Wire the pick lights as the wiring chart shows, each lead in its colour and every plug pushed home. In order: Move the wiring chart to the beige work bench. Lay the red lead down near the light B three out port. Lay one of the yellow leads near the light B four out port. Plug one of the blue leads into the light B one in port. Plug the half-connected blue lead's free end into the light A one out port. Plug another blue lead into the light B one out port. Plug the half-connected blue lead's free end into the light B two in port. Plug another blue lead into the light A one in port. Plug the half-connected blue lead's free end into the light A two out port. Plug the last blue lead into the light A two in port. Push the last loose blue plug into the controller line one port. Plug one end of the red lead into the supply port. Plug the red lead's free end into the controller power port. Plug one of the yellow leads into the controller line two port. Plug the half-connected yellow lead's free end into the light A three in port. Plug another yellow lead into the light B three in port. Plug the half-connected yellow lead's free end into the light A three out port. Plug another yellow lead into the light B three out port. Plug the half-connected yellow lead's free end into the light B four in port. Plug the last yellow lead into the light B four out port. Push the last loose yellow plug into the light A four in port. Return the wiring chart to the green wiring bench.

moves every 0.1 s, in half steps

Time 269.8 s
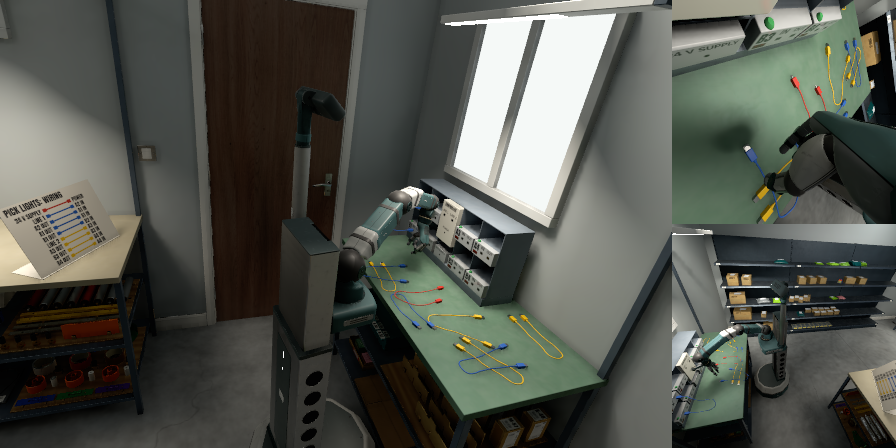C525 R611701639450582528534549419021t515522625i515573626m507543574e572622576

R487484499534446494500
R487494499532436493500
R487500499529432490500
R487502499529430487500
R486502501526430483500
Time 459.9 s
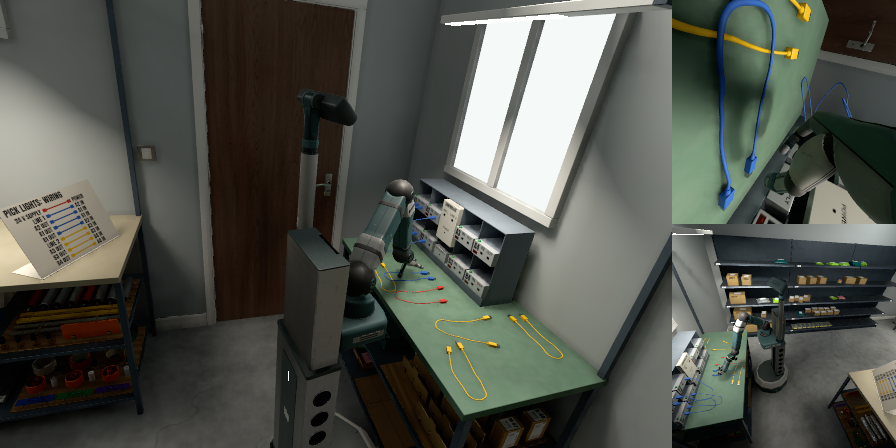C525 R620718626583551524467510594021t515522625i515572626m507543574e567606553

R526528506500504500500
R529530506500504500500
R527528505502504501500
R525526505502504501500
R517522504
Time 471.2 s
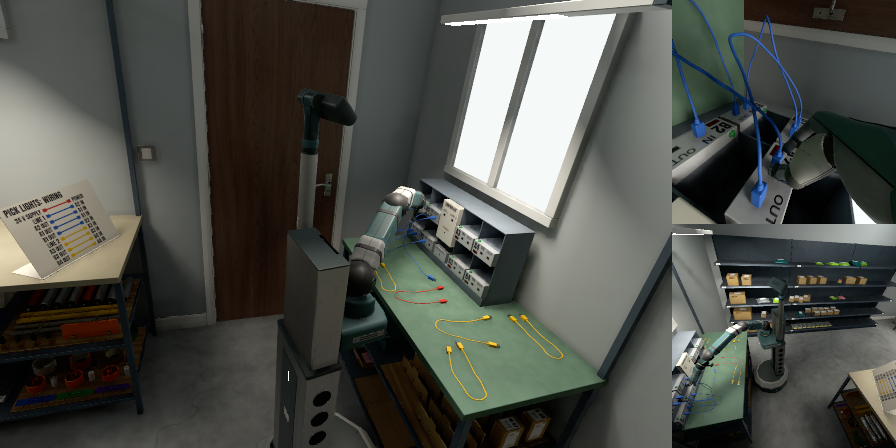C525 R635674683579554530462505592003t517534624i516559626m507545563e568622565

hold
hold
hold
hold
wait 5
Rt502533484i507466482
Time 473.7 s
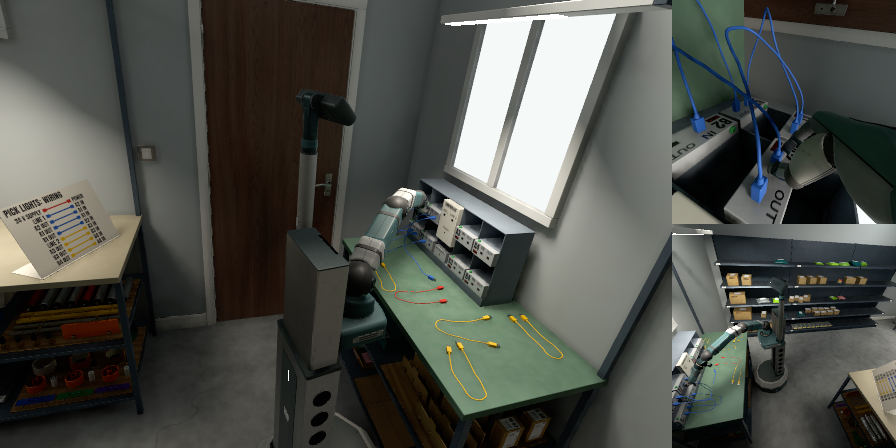C525 R638674684579554528463506593002t518535624i516559626m507545563e569626566

hold
R519502503
hold
hold
R509502502
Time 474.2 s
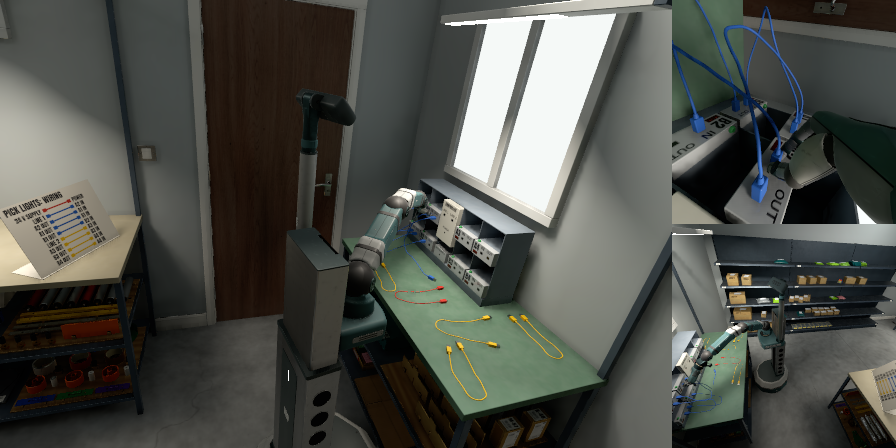C525 R638674684579554528463505593002t519535624i516559626m507545563e569626566

R501500498500500500500
R497500497500498500500
R494500498t502536481
hold
R496498499
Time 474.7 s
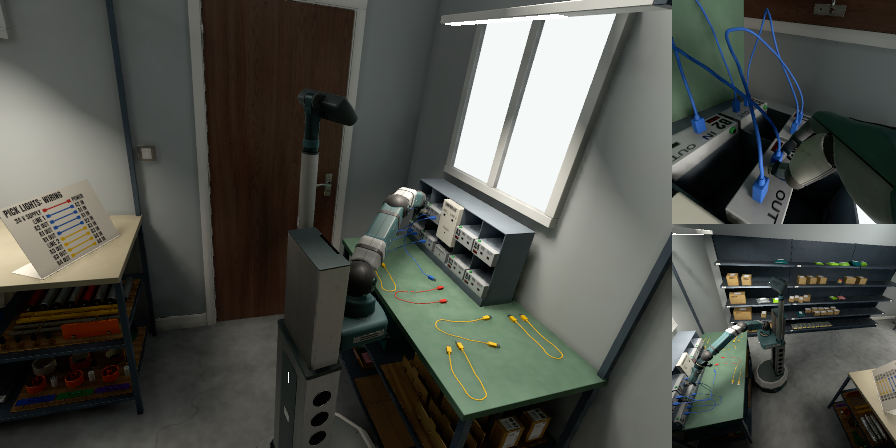C525 R637674684579554529463505593002t517535624i516559626m507545563e569624565

hold
R496498499
hold
hold
hold
R496498502t503529487i506470485
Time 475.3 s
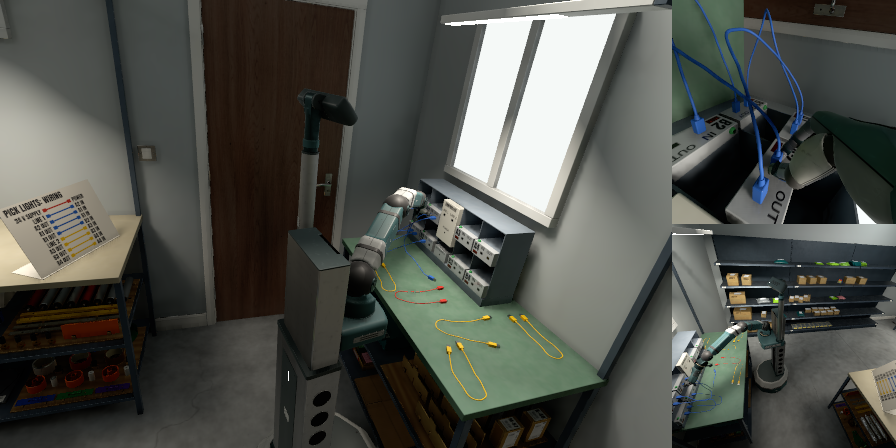C525 R637674684579554529462505593002t517535624i516559626m507545563e569624566

Rt501510497i502489497
Rt500499500i500501500
R492494501t500497500i500503500
R484486497500498500500t499496499i499505499
R475476492t498494499i499508499m500499505
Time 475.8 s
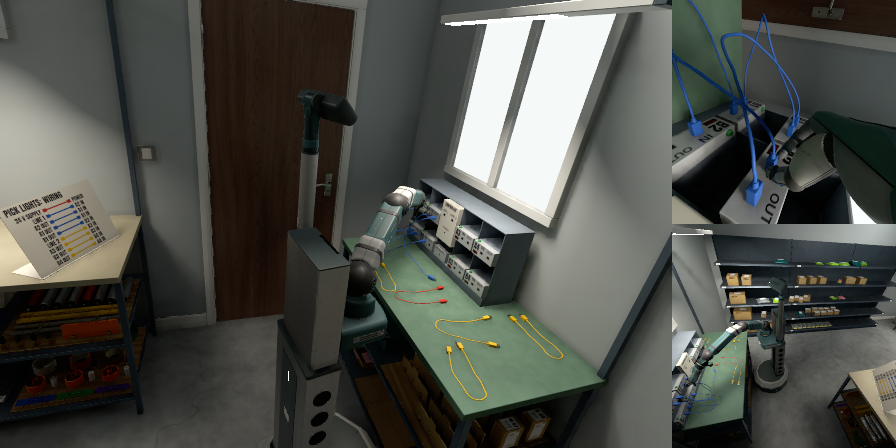C525 R635672684579554530462505592009t517530624i515563626m507545563e568623565

R471470488500496500500t498494500i500506500m500499504
R465462486500496500500t499497500i500503500m499499507
R460460485500496500500t499500501
R469470487i500499500m500501504
R484482491499498502500m500501503
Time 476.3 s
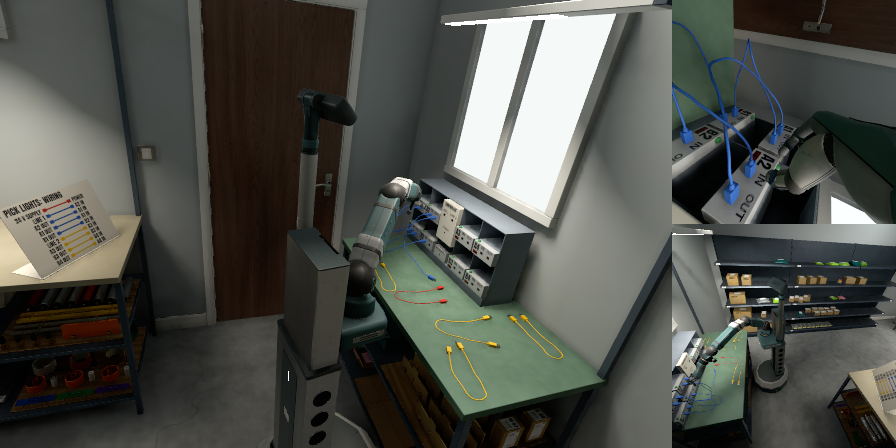C525 R626663680578553532459505591014t515526625i515567626m506544571e563612560

Rt500501500m500500502
Rm500500502
R500500500500500500500m500500502
Rm500500502
R498498496t500495500i500505500
R490484475
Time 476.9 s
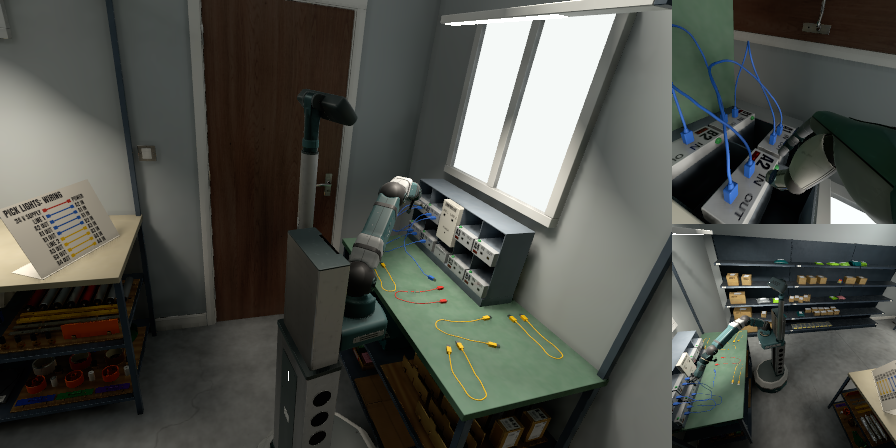C525 R625662679578554532459506591017t515525625i515569626m506544574e562610559

R479470453
R472460437
R467458430
R466458423
R465456420
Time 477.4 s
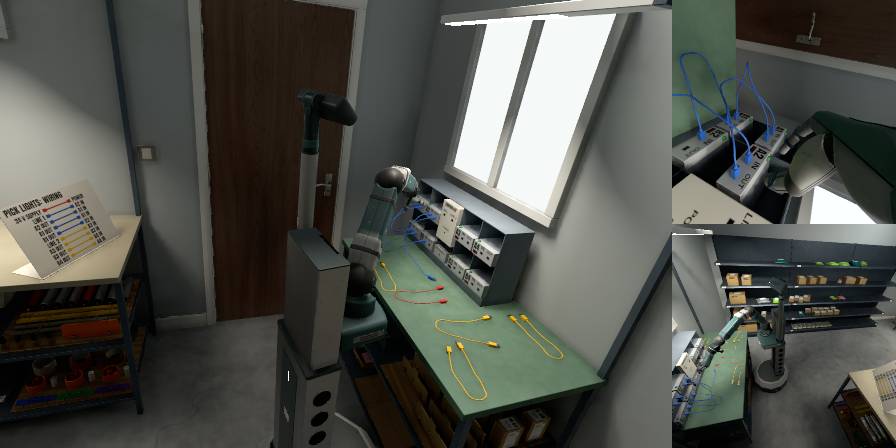C525 R617651661578553533458505591021t515522625i515572626m506544574e555594544

R467458419
R471466420496502502500
R481484421493504505500
R493506425491506508500
R512538431488510511500
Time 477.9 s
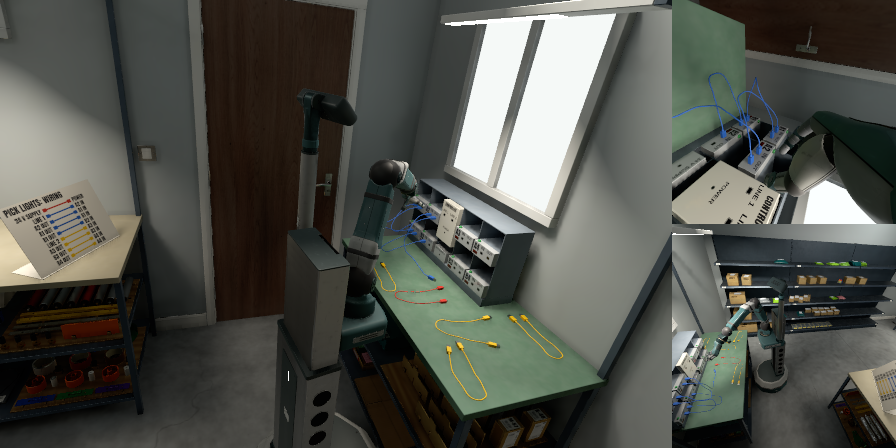C525 R611647642577557529460507591021t515522625i515572626m506544574e548583526

R526564436484512513500
R536586436480516517500
R542596436479518519500
R543596437480518517500
R539590442483516517500
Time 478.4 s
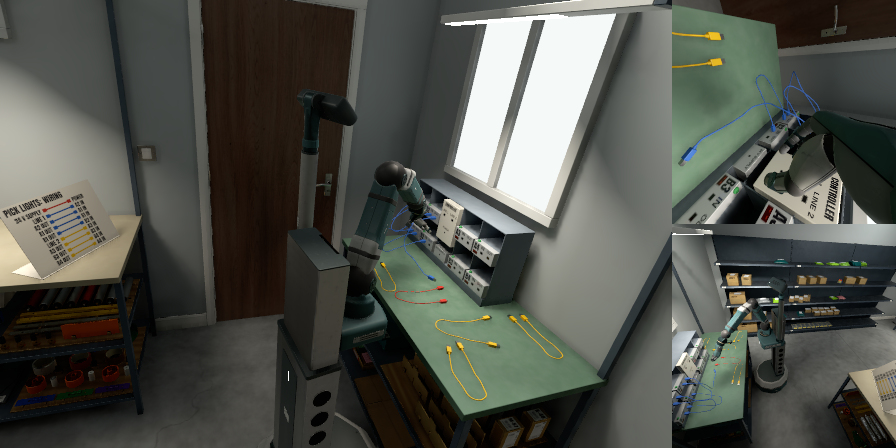C525 R620672622569572506473519594021t515522625i515572626m506544574e552584527

R533574449486514514500
R526560457487512512500
R519538472492508509500
R510520485496504505500
hold
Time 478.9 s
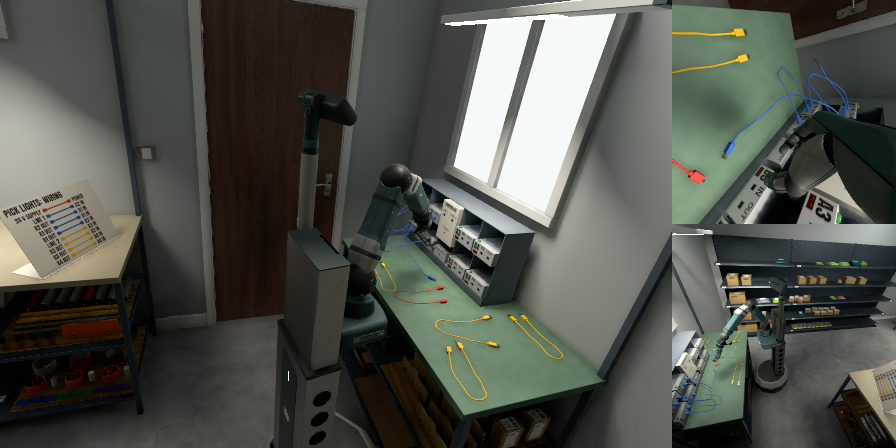C525 R625684614563577494479524595021t515522625i515572626m506544574e557587530

hold
hold
R507508501507518511500
R514516502515536523500
R520522504518544528500
R522524505521550531500
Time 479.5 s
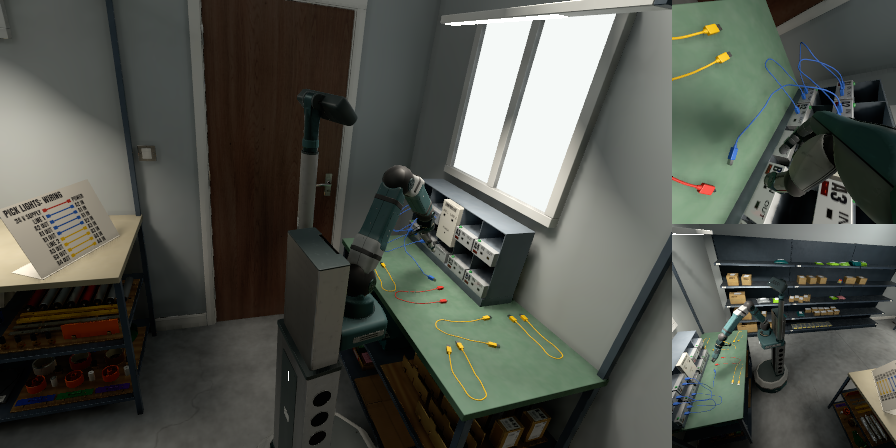C525 R627688614550586489497514599021t515522625i515572626m506544574e560588532

R522526505522554532500
R525526505524558534500
R526528504523558535500
R524530502522556532500
R524536502521552528500
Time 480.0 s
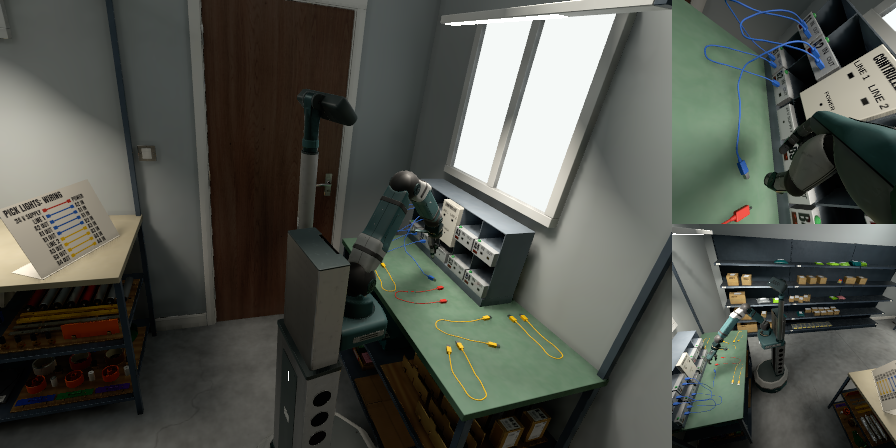C525 R632696615514599491547501588021t515522625i515572626m506544574e567594537

R524542502517544523500
R521552503513532516500
R519558503508520509500
R516554503
R513546503503502500500
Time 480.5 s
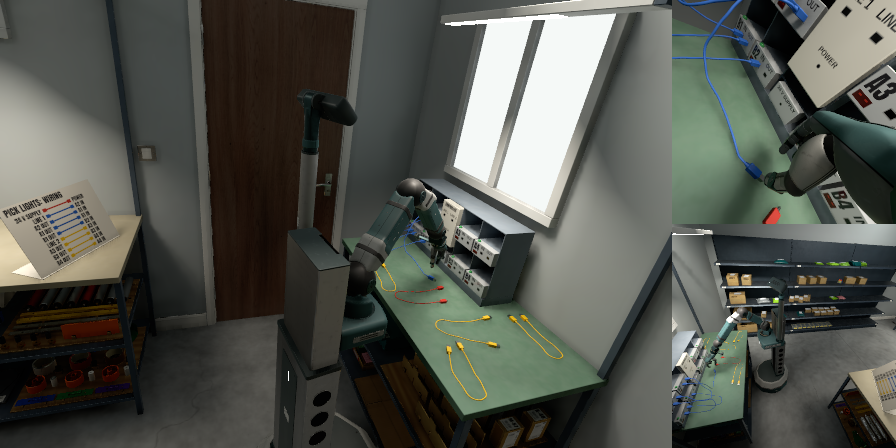C525 R637710617498600500568501573021t515522625i515572626m506544574e574602542

R507530501
R504516498500500500500
hold
hold
hold
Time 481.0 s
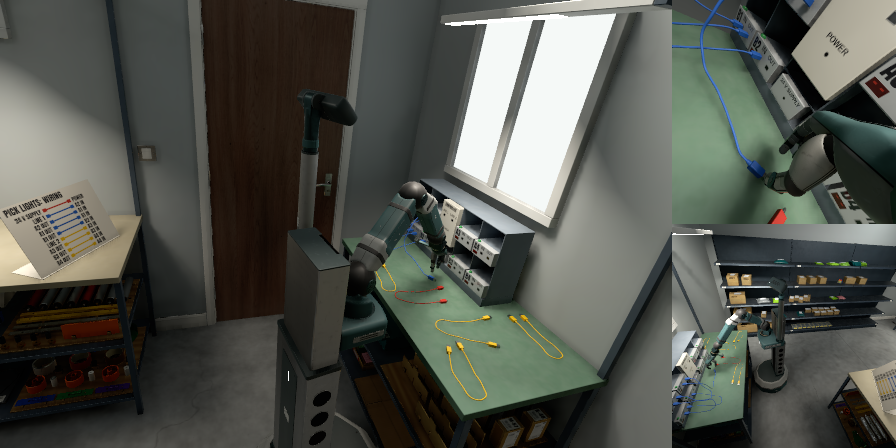C525 R638714617499600500569501573021t515522625i515572626m506544574e576604544

R497520503
R496542507
R497550510
R497548510502500501500
R498538506
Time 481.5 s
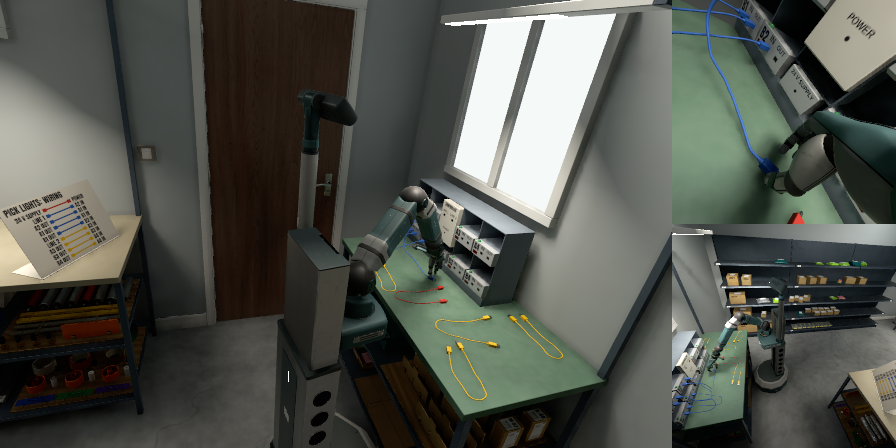C525 R637724619498600500569501573021t515522625i515572626m506544574e579610548

R500530503
R503518503
R504508501
R504506501
R506504505500500500500i499502500
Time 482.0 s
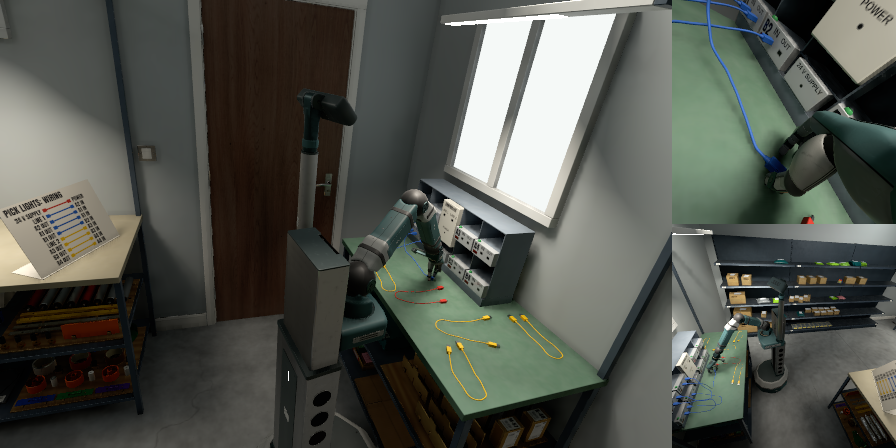C525 R638728620498600501569500573020t515522625i516569625m506544574e580613549

R506500505
R508496506i499504501
R509492505
R509490505i500501500
R508490506
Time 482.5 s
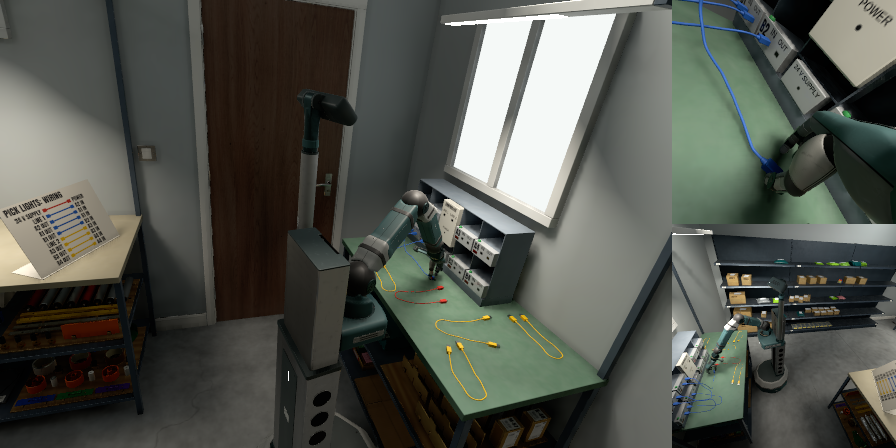C525 R640727621498600501569501573022t515522625i515573626m506544574e581613550

R508490506i500499500
R508490506i500499500
R508490506
R504482498
R501472490
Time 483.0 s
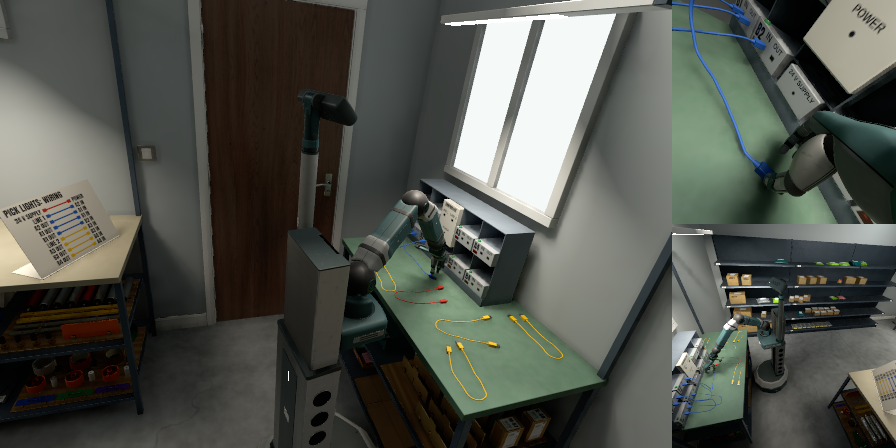C525 R642724623498600501569501573021t515522625i515572626m506544574e581613549

R497462485501502498500
R497460482
R498470487
R499482492
R500492494500500500500
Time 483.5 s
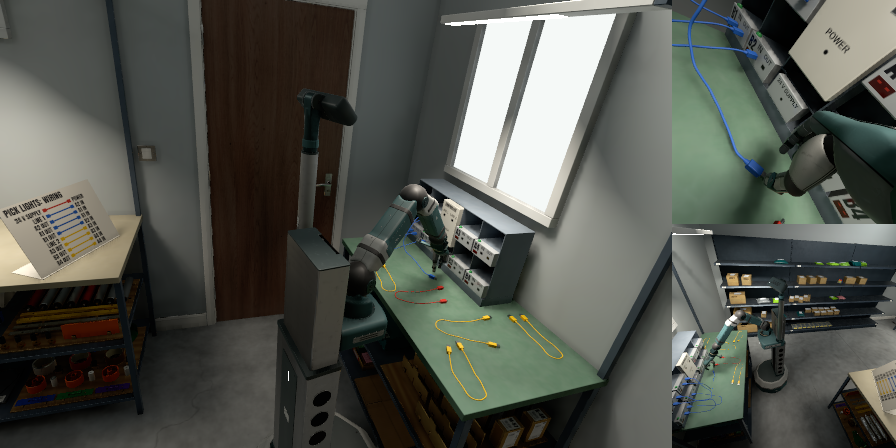C525 R641715619499600501569500572021t515522625i515572626m506544574e578606545

hold
hold
hold
R503516515500498500500
R504530532498494499500
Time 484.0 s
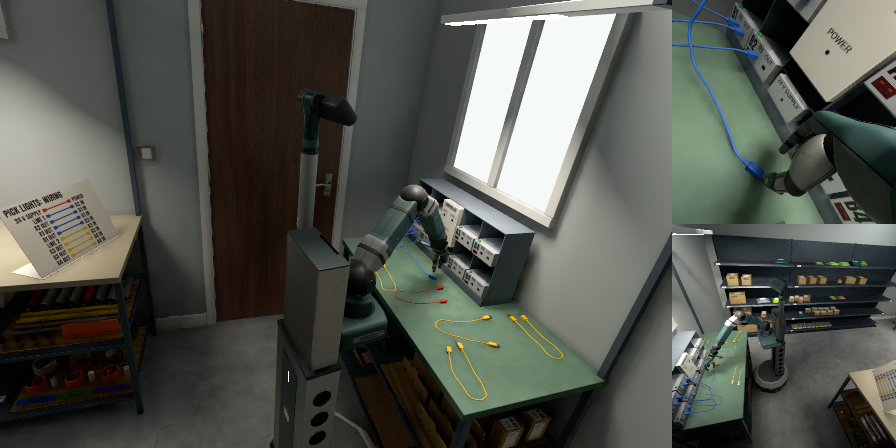C525 R641717621499600501569500573021t515522625i515572626m506544574e578607546

R503536537497492500500
R504534532498494499500
R502526520
R502518507
R500512500500500500500
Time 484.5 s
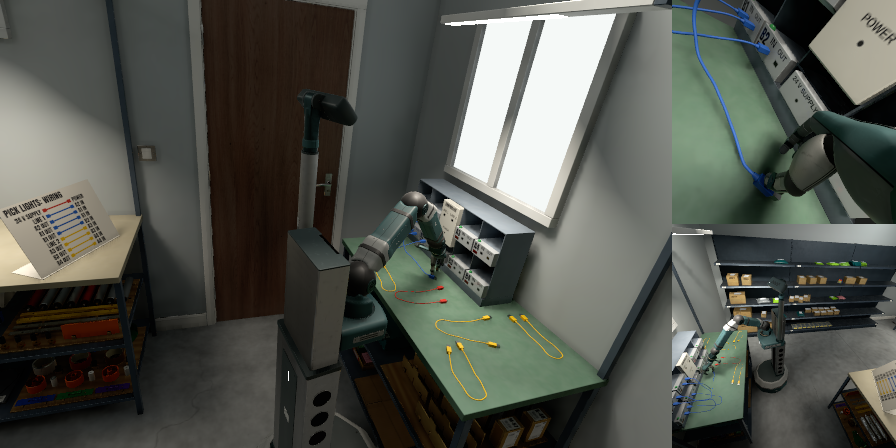C525 R642724627500600500566500575021t515522625i515572626m506544574e581615551

R500508500
hold
R502508501
R505508504
R508506506
